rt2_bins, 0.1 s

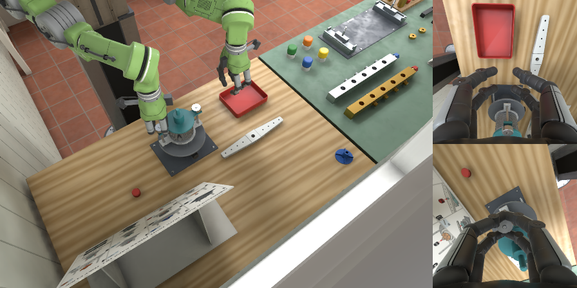R 512 -69 174, -1 0 -100, -88 47 0, 0, tips 20 -3 144, 18 4 145, -18 5 144, -18 -6 146. L 503 210 171, 0 0 -100, 100 -1 0, 25, tips 18 20 147, 18 -21 147, -18 -21 147, -18 20 147. Base. Camera 1017 -221 901, -42 30 -85, 58 81 0

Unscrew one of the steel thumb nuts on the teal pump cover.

0 128 128 128 128 127 173 255 128 128 128 128 128 128 128 128 128 128 128 128 128 128 128 128 128 128 204 128 128 128 128 128 128 128 128 128 128 128 128 128 128 128
